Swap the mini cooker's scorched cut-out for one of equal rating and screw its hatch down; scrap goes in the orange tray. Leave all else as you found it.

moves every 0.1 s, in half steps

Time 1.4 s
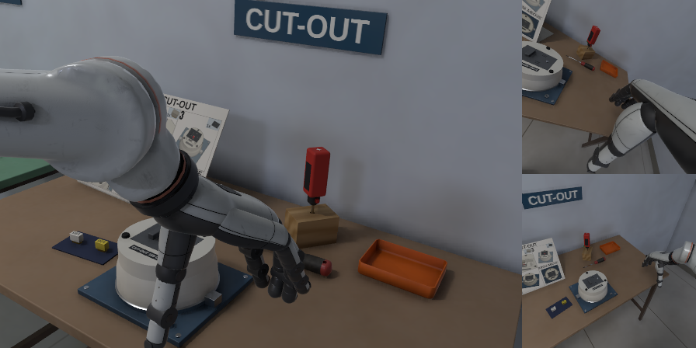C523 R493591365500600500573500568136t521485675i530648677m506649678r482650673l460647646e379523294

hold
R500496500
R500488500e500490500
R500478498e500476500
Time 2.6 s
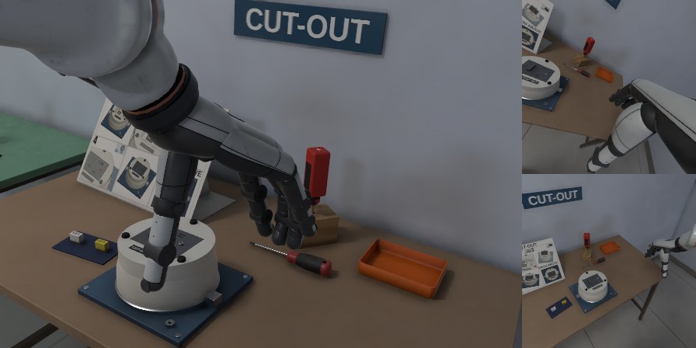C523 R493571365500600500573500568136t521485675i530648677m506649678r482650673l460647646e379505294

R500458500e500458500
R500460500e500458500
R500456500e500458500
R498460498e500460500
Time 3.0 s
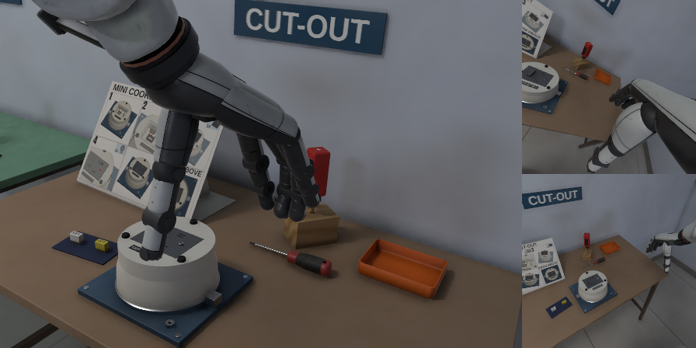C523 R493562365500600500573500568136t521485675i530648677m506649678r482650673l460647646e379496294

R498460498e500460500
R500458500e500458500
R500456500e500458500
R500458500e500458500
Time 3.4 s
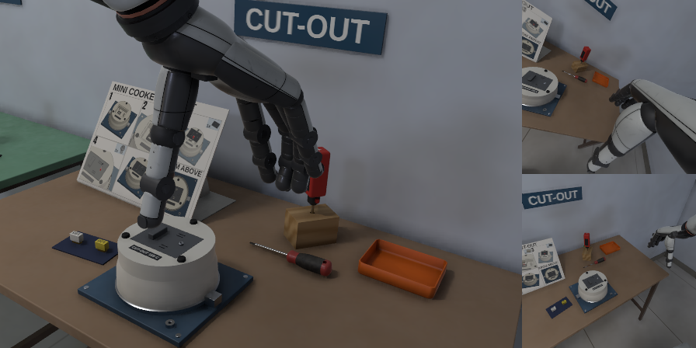C523 R493553365500600500573500568136t521485675i530648677m506649678r482650673l460647646e379487294

R500458498e500458500
R500460498e500458500
R500458498e500458500
R500458500e500458500
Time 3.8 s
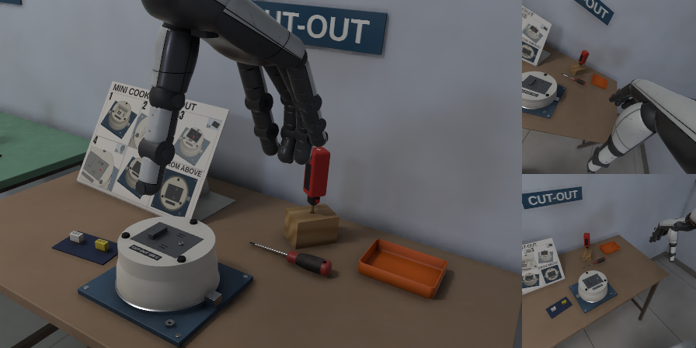C523 R493544365500600500573500568136t521485675i530648677m506649678r482650673l460647646e379478294

R500462500e500458500
R498474500e500462500
R498486498e500476500
hold
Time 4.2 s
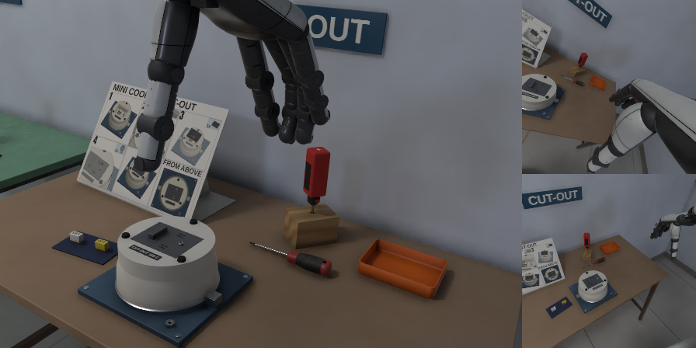C523 R493539365500600500573500568136t521485675i530648677m506649678r482650673l460647646e379471294

hold
hold
R500496500
Ri501500500m501500500r500478502l501493503
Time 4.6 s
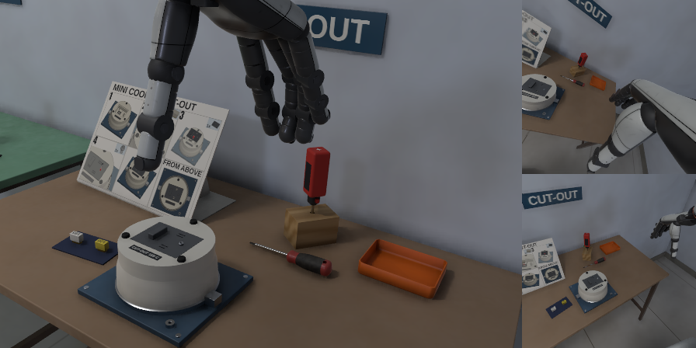C523 R493539365500600500573500568136t521485675i530648677m506649678r482649673l460647646e379471294

Ri503500500m502500500r501439488l503462509
Ri503500500m503500500r503413448l509419487
Rr503435425l509418448
Rr502474439l505453435
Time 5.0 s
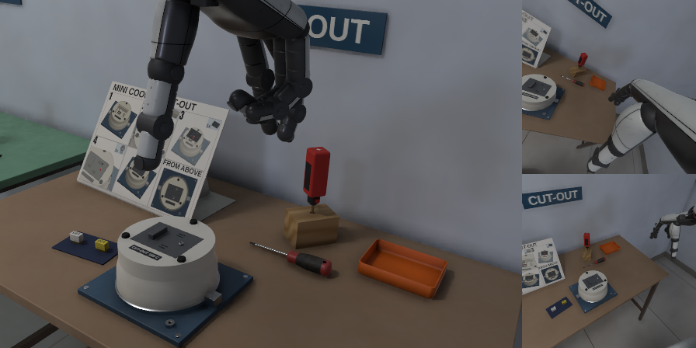C523 R493539365500600500573500568136t521484675i533648677m509649678r485556610l469555615e379471294

Rr501498472l501491458
Ri501500500l501503483
Rr500500498l501502495
Rr500500499l501501496 B503498500
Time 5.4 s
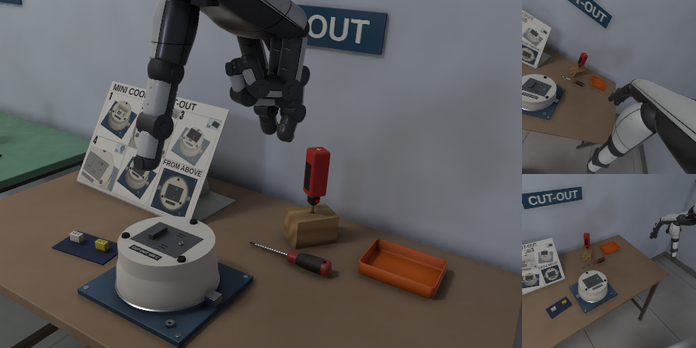C523 R493539365500600500573500568136t521484675i534648677m509649678r486557594l470555586e379471294

B511493500
B520486500
B529479500
B537474499
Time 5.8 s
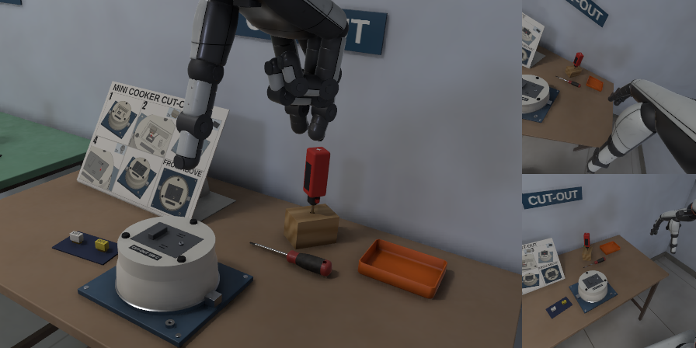C523 R504539367500600500573500568136t521484675i534648677m509649678r486557594l470556585e388471296

B544470499
B549467500
B552464500
B554462499
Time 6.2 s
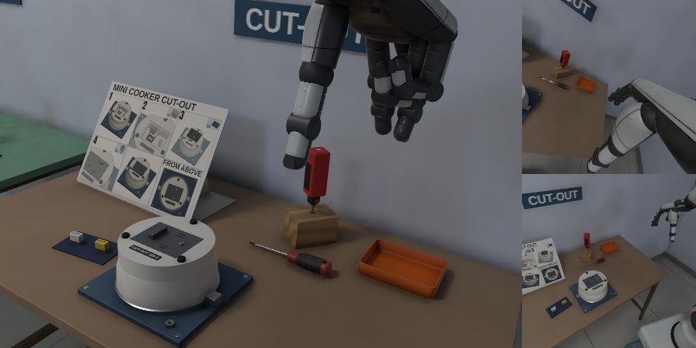C523 R530539371500600500574500568136t521484675i534648677m509649678r486557594l470556585e413471299

B555462499
B555462500
B552464500
B548466499
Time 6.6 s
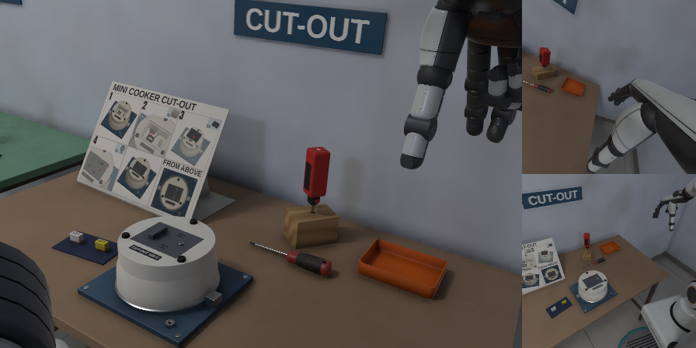C523 R559539374500600500574500568136t521484675i534648677m509649678r486557594l470556585e441471304

B542471499
B535476500
B528481500
B520486500
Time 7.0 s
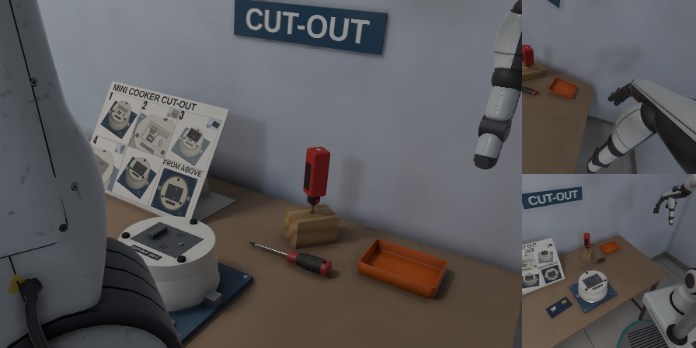C523 R576539377499600500574501568136t521484675i534648677m509649678r486557594l470556585e461471306

B510493500
hold
hold
hold
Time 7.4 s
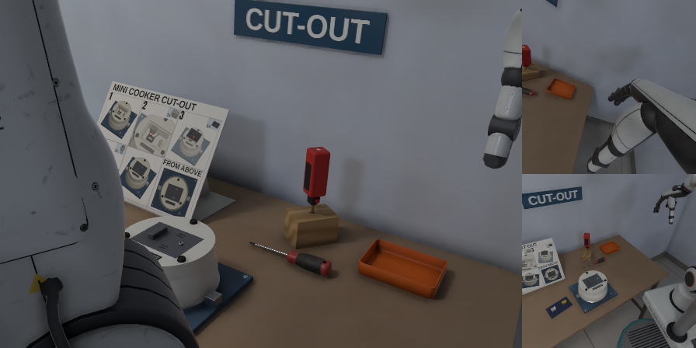C523 R577539377500600500574500568136t521484675i534648677m509649678r486557594l470556585e463471307

hold
hold
hold
R496502509500498500500t500503501i500494501m500497500
R492506521500494500500t500508501i500489501m500492500
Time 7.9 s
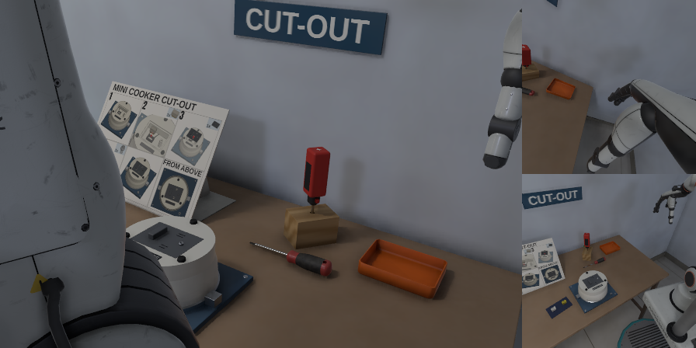C523 R577539378500600500573500568136t521485675i534646678m509649678r486557594l470556585e464471307

R490510529500492500500t500512501i500486500m500488500
R487512536500490500500t500511500i500489500m500488500
R481516555500484500500t500511500i500489500m500488500
R475522577502478500500t500513500i500487500m500488500
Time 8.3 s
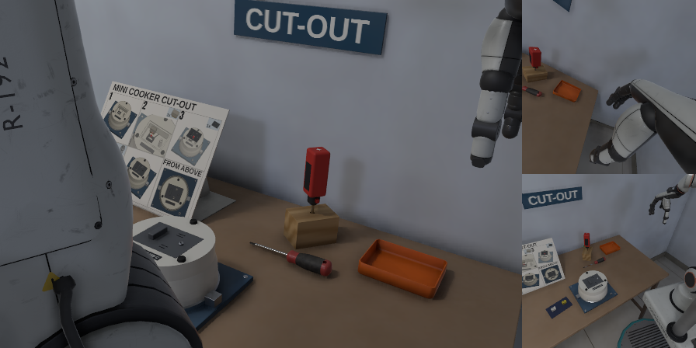C523 R574542386500600499567501574111t521499676i534630678m509633678r486557594l470556585e467470307

R470530592502474500500t500514500i500488500m500488500
R467532595502474500500t500512500i500488500m500488500
R465532597502474500500t500511500i500488500m500488500
R467530597504472499500t500510500i500495500m500488500
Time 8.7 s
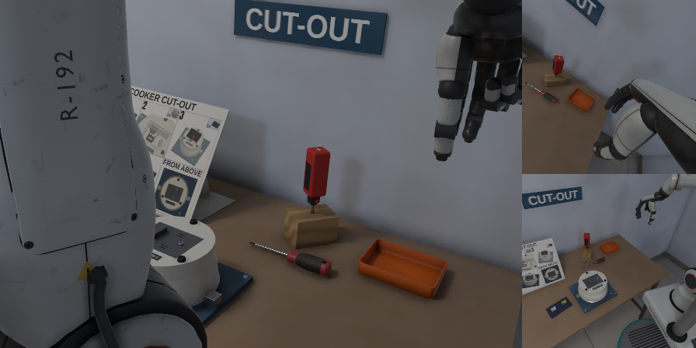C523 R568549407500600498552502586079t521515677i534613678m509618678r486557594l470556585e476469312

R467530597504472499500t500508500i500496500m500495500
R467532595504472501500t500502500m500495500
R465532597504474501500t500502500
R465532597504474501500t500504500i500497500m500496500r500500499l500500499
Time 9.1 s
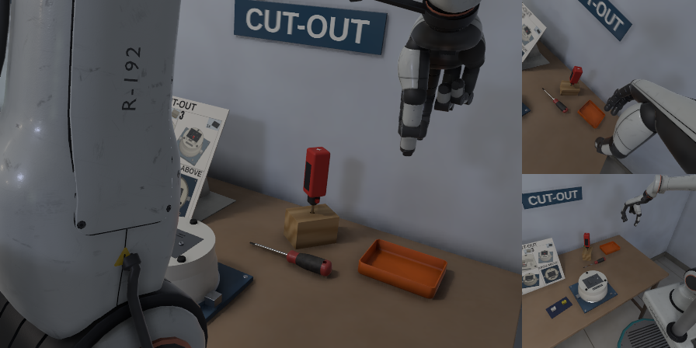C523 R560556428500600498533502595067t522522677i534609678m509610678r486557594l470556585e485470322

R465530597504472501500t500501500i500499500m500499500r500500499
R467530597504472501500t500501500r500501500
R467530597504472501500i500501500m500501500r500500501l501500500
R467530597504472501500
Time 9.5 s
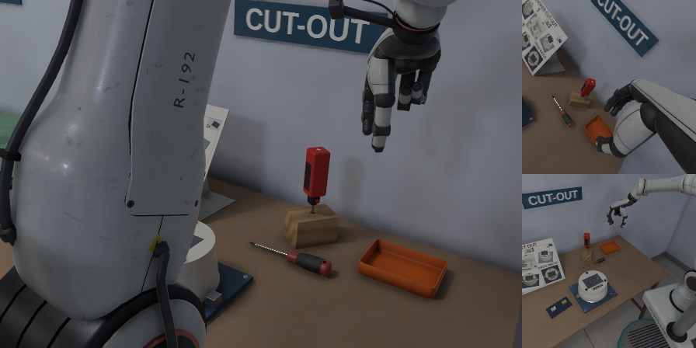C523 R553563450500600498512502599063t522524677i534608678m509609678r486557594l470556584e494475337

R467530597504474501500
R467532597506474501500
R467530595506472501500
R467530595504474501500
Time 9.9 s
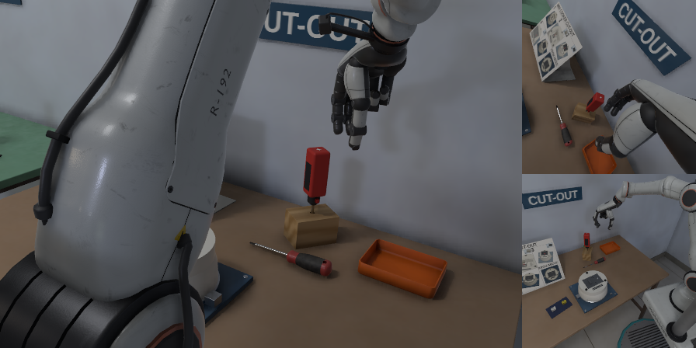C523 R546570471500600498491502600064t522524677i534609678m509609678r486557594l470556585e501483353

R467530597504474501500
R468530591504474501500
R473522576504478501500
R481516557504484501500
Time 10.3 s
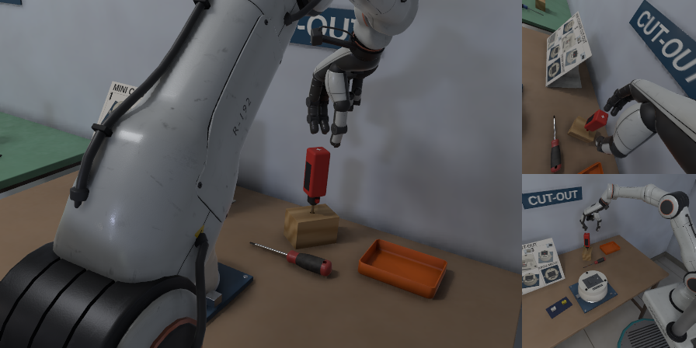C523 R539577491500600498473502596064t522524677i534609678m509609678r486557594l470556585e506498371

R489508535504490501500
R495504517504494501500
R498500508
R498500508504498501500
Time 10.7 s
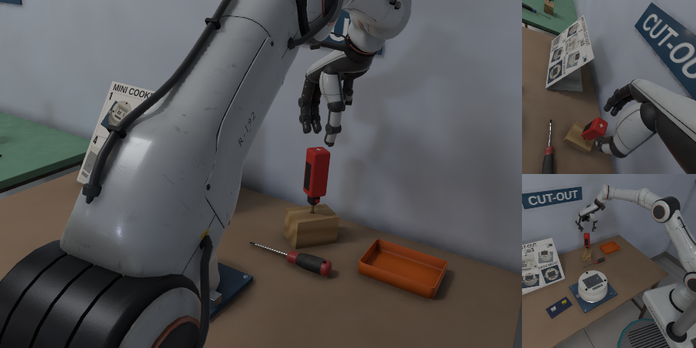C523 R537578497500600499467501594064t522524677i534609678m509609678r486557594l470556585e507503376

R496500507502498500500
R496502507500498500500
R496502507500496500500
R496502507
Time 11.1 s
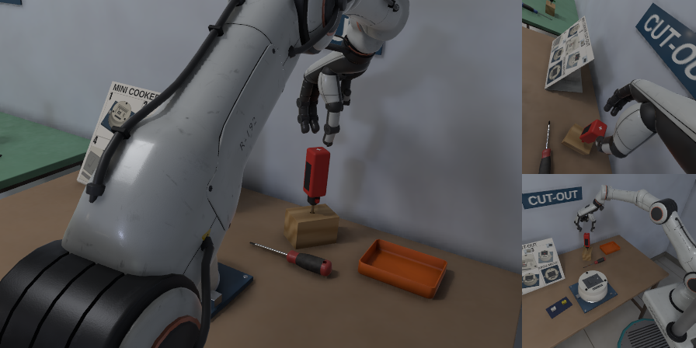C523 R536579499500600499465501594064t522524677i534609678m509609678r486557594l470556585e508506378

R497500504502498500500
hold
hold
hold
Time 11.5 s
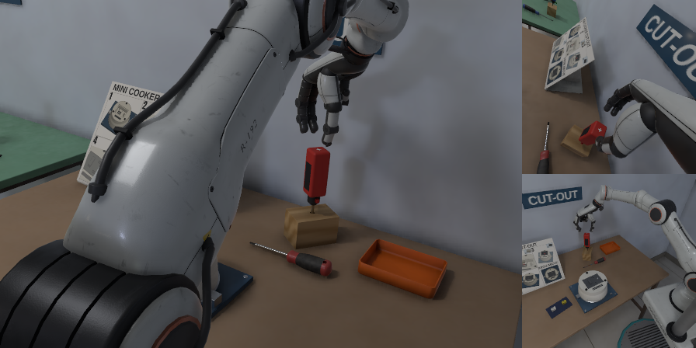C523 R536579500500600500464500593064t522524677i534609678m509609678r486557594l470556585e508507378

hold
R501494496
R501494494
hold
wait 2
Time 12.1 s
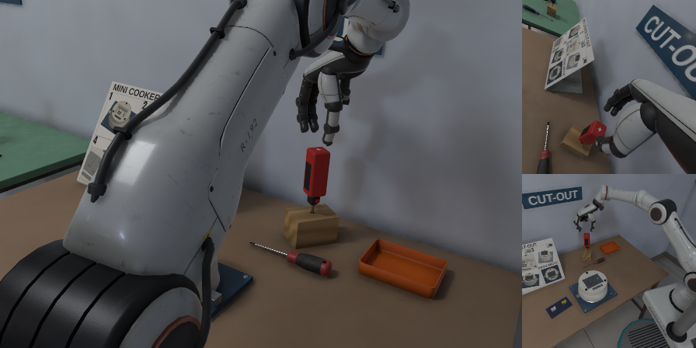C523 R536579500500600500464500593064t522524677i534609678m509609678r486557594l470556585e508506378

R503520494
R507544493498502500500
R507560493
R503562494
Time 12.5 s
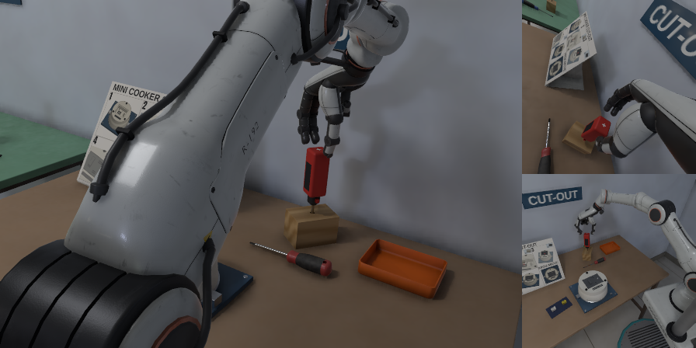C523 R538587499500600499465501594064t522524677i534609678m509609678r486557594l470556585e509508379

R501564496
R501562496
R501546496
R499528496
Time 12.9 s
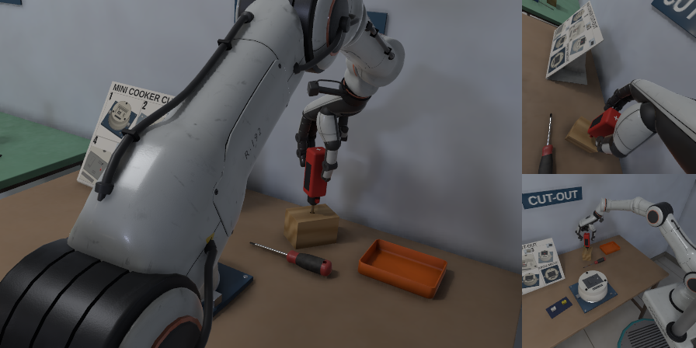C523 R538600499500600499465501594064t522524677i534609678m509609678r486557594l470556585e510511380

R499510496
R499502496
hold
hold
Rt500505500i500495500m500495500
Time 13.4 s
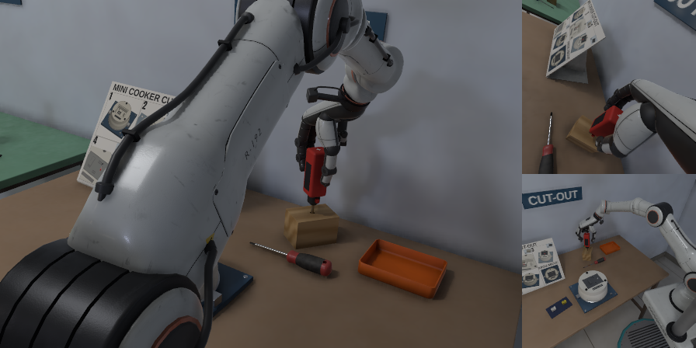C523 R538602499500600499465501594064t522524677i534609678m509609678r486557594l470556585e510511381

hold
Rt500505500i500495500m500495500
Rt500504500i500495500m500495500
Rt500504500i500495500m500495500
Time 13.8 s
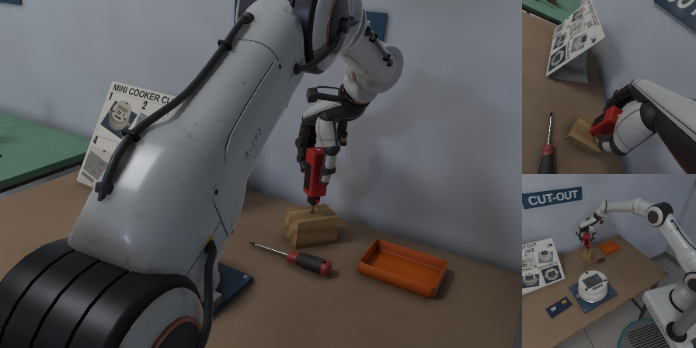C523 R538602499500600499465501594052t522530677i534603678m509603678r486557594l470556585e510511381

Rt500504500i500495500m500495500
Rt500504500i500495500m500495500
Rt499504500i500495500m500495500
R500498498t499504500i500495500m500495500
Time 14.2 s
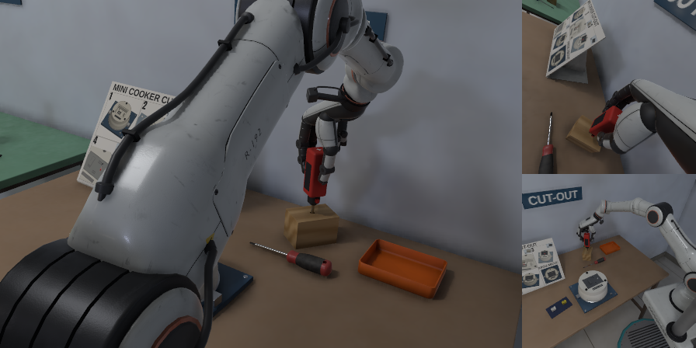C523 R538602499500600499465501594041t522534677i534596678m508596678r486557594l470556585e510511381

Rt500499500i500498500m500495500
Rt501510498i499496499m500496498r500500498l500500499
Rt502521495i499492498m500493497r500500496l500500496
Rt502530492i498488496m500490495r500500496l501500496
Rt502527492i498487496m500488495r500500496l501501496
